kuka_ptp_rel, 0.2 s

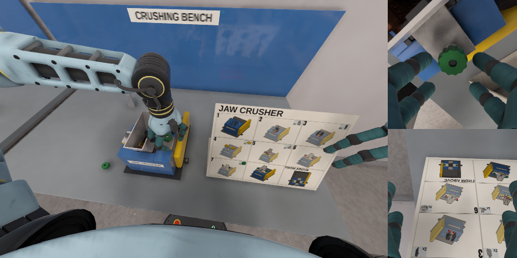R joints 90 99 -56 131 114 -115 -53, 284 -369 271, 0 0 -100, 0 100 0, 112, tips 19 -66 131, 19 66 131, -19 66 131, -19 -66 131. L joints -54 140 69 126 -66 77 37, 347 103 186, 0 0 -100, 75 -66 0, 40, tips 19 28 131, 19 -28 131, -19 -28 131, -19 28 131. Torso joints 630. Camera 127 5 542, 60 5 -79, 9 -100 0

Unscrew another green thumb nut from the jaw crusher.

L: GRIP(19.5)
L: SET_thumb({thumb_x 0.0, thumb_y -10.9, thumb_z 0.0})
L: SET_index({index_x 0.0, index_y 10.7, index_z 0.0})
L: SET_middle({middle_x 0.0, middle_y 9.9, middle_z -0.2})
L: SET_ring({ring_x 0.0, ring_y -4.6, ring_z 0.2})
